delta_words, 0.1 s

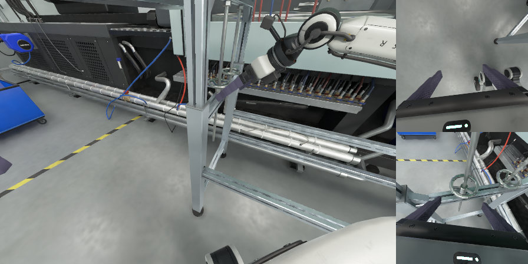R 124 202 472, -48 72 49, 72 0 70, 128. L -443 212 126, 0 100 0, 94 0 33, 128. Camera 1001, 0 65 76, 100 0 0

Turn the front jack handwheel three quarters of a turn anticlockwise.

R left 26 up 1 away 20 tipnear 1 cw 12 tipright 1 L down 1 tipaway 0
